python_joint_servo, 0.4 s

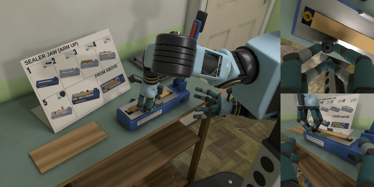R joints -29 11 -66 118 -67 -8 135, 205 196 93, 56 83 -2, 83 -56 1, 112, tips 19 -66 131, 19 66 131, -19 66 131, -19 -66 131. L joints 34 127 -56 143 -83 57 -28, 249 395 88, 0 0 -100, 62 -78 0, 18, tips 19 17 131, 19 -17 131, -19 -5 127, -19 7 127. Torso joints 653. Base. Camera -430 750 757, 71 -33 -62, -39 -92 4
right.servo_j([-0.501, 0.194, -1.143, 2.054, -1.176, -0.144, 2.360])
right.gripper.move(0.112)
right.move_thumb(0.019, -0.066, 0.131)
right.move_index(0.019, 0.066, 0.131)
right.move_middle(-0.019, 0.066, 0.131)
right.move_ring(-0.019, -0.066, 0.131)
left.servo_j([0.594, 2.218, -0.985, 2.496, -1.449, 0.996, -0.487])
left.gripper.move(0.018)
left.move_thumb(0.019, 0.017, 0.131)
left.move_index(0.019, -0.017, 0.131)
left.move_middle(-0.019, -0.005, 0.127)
left.move_ring(-0.019, 0.007, 0.127)
torso.move(0.653)
base.move(0.000, 0.000, 0.000)

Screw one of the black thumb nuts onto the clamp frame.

right.servo_j([-0.503, 0.194, -1.143, 2.055, -1.178, -0.143, 2.361])
left.servo_j([0.631, 2.236, -1.030, 2.481, -1.438, 1.002, -1.169])
left.gripper.move(0.003)
left.move_thumb(0.019, 0.003, 0.125)
left.move_index(0.019, 0.007, 0.120)
left.move_middle(-0.019, 0.006, 0.121)
left.move_ring(-0.019, -0.003, 0.122)
